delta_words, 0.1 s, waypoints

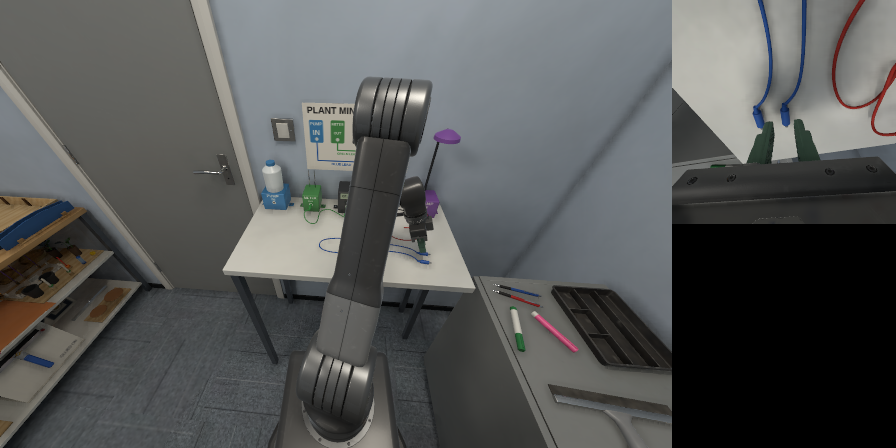R 296 579 561, 36 93 -7, 21 -1 98, 24. Base. Head 1 41. Camera 1505, 0 65 76, 100 0 0

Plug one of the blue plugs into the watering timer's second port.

R right 6 down 31 near 1 tipaway 0 B500499500 E499500
